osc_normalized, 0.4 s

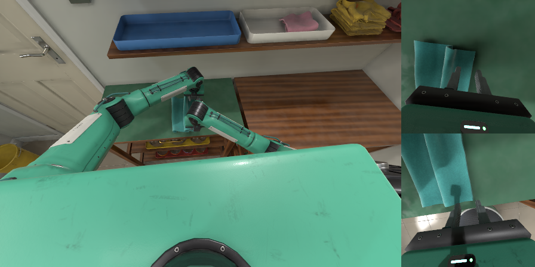R 480 -20 816, 20 4 -98, -4 -100 -5, 34. L 686 -24 817, 23 5 -97, -3 -100 -5, 34. Base. Camera 118 -7 1468, 44 -5 -90, -11 -99 0

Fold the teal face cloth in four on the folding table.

[0.093, -0.026, -0.103, 0.002, 0.016, 0.015, 0.39, 0.091, -0.004, -0.120, -0.001, 0.041, 0.016, 0.39, 0.000, 0.000, 0.000]
